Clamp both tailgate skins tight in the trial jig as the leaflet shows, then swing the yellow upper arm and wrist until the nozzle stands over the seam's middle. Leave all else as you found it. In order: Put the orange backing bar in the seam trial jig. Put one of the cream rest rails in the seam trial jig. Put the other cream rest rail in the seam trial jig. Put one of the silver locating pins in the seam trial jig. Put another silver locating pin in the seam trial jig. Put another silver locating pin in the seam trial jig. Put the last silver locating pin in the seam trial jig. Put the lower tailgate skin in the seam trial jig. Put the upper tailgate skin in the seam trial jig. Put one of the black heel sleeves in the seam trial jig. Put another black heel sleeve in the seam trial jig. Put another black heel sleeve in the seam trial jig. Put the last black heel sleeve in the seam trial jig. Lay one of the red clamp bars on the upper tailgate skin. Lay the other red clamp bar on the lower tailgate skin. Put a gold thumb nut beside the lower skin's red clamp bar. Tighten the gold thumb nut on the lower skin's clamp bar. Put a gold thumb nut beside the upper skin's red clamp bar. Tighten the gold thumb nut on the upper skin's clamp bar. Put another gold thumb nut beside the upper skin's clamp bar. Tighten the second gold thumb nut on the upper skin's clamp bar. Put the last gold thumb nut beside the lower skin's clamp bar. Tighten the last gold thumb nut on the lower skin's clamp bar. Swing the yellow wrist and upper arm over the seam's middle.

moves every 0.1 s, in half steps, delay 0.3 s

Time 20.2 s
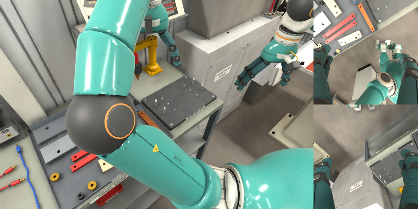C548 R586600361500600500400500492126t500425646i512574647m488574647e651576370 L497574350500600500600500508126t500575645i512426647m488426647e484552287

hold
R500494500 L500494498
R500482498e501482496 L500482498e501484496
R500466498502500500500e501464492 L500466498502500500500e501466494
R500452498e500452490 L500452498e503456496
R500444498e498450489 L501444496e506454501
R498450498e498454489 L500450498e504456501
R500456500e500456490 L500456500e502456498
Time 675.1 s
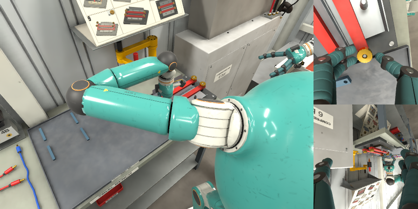C548 R633634430417556502498500400126t500425646i512574647m488574647e714633370 L511654383500600500525500403038t500528646i512473647m488472646e454591335

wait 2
L500498500
L500496500
L500492500
L500488500
L500484500
L498480500
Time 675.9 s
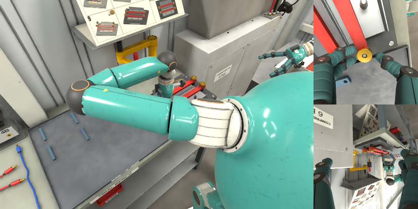C548 R633634430417556502498500400126t500425646i512574647m488574647e714633370 L510654383500600499525499403037t500528646i512473647m488474646e454591335

L496476499
L496470497
L491466494
L485464491500496500500
L480468484500492500500
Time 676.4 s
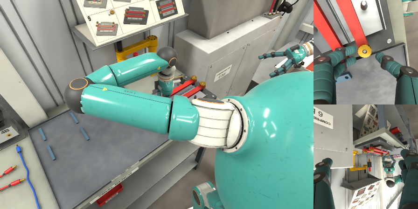C548 R633634430417556502498500400126t500425646i512574647m488574647e714633370 L510648383500600500525500403037t500528646i512473647m488474646e454588334

L474472477500490500500
L466474472500488500500
L461474469500488500500
L457474468500486500500
L455478466500486500500
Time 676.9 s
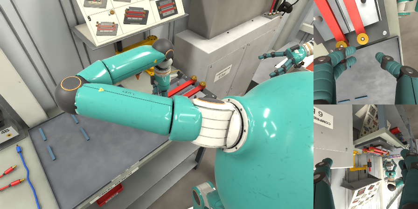C548 R633634430417556502498500400126t500425646i512574647m488574647e714633370 L504639377500600500532500405037t500528646i512473647m488474646e453579323

L450484463500488500500
L446490460500488500500
L444492460500488500500
L443494456500488500500
L443494454500488500500e542450432
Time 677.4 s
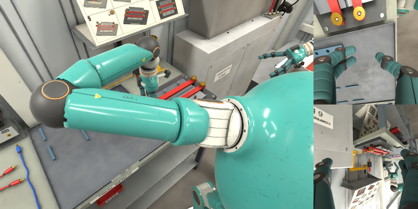C548 R633634430417556502498500400126t500425646i512574647m488574647e714633370 L492634369500600500542500409037t500528646i512473647m488474646e457563302

L441492455500488500500e541460440
L446494460500490500500e537470452
L455498466500492500500
L470498476500494502500
L482498485
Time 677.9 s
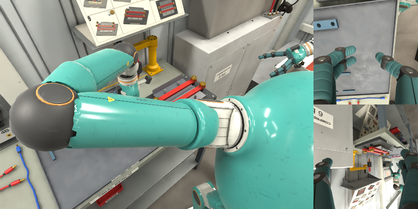C548 R633634430417556502498500400126t500425646i512574647m488574647e714633370 L475632355500600500553500415037t500528646i512473647m488474646e469550284

L491500492500498500500
hold
hold
hold
R490496498t500508500i500492500m500492500
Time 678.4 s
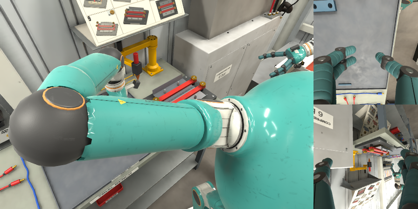C548 R633634430417556502498500400126t500425646i512574647m488574647e714633370 L471632351500600501556501417037t500528646i512473647m488474646e472548281

R479492494500502500500t500512500i500488500m500488500
R461486489500504500500t500511500i500489500m500489500
R442482484500504500500t500509499i500490499m500490499
R426478481500506500500t500507500i500489500m500489500
R415476477500506500500t500506500i500489500m500489500
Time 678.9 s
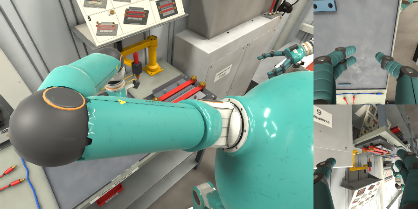C548 R628632429417556503497500400110t500436646i512563647m488563647e714633371 L471632351500600501556501417037t500528646i512473647m488474646e472548281

R413474477500508500500t500506500i500488500m500488500
R414474479500508500500t500507500i500489500m500489500
R420474482500506500500t500507500i500496500m500496500
R420472482500506500500t500508500i500496500m500496500
R418472484500508502500t500508500
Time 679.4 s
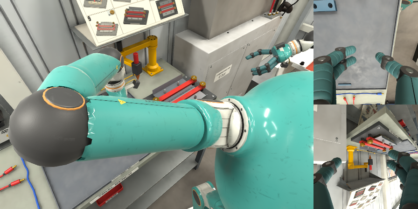C548 R606626423418556508490500400085t500445646i512547647m488547647e710629384 L471632351500600501556501417037t500528646i512473647m488474646e472548281

R415474485500508502500t500505500i500492499m500492499e436494578
R411476487500508500500t500499500i500499500m500499500e417500581
R411480489500508500500t500502500e405500577
R410486491500506500500e403502566
R410490491500506500500e396504559
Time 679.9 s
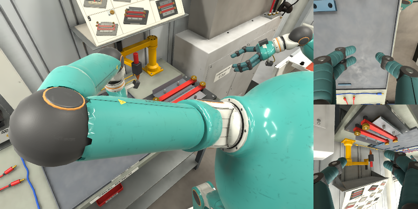C548 R583619419418556513484500401070t500454646i512540646m488540646e694626405 L471632351500600501556501417037t500528646i512473647m488474646e472548281

R412488491500508500500e394502551
R412488491500508500500
R412488491500508500500
R412490491500508500500
R412490491500506502500
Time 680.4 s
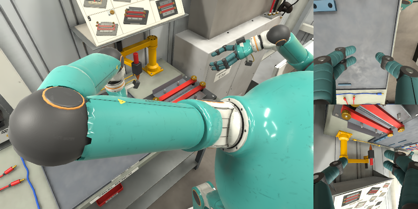C548 R559616416420556519477500403070t500456646i512543647m488543647e665626420 L471632351500600501556501417037t500528646i512473647m488474646e472548281

R411488489500506502500
R413486487500508500500e400486503
R415484487502508500500e403484497
R418486494502506500500
R420490502500506500500
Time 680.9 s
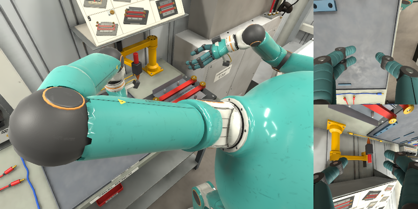C548 R534612413421556524470500404070t500456646i512543647m488543647e637622423 L471632351500600501556501417037t500528646i512473647m488474646e472548281

R426492507500506500500
R429494512500504500500
R436500519500504502500
R441504524500504502500
R441504526500504500500
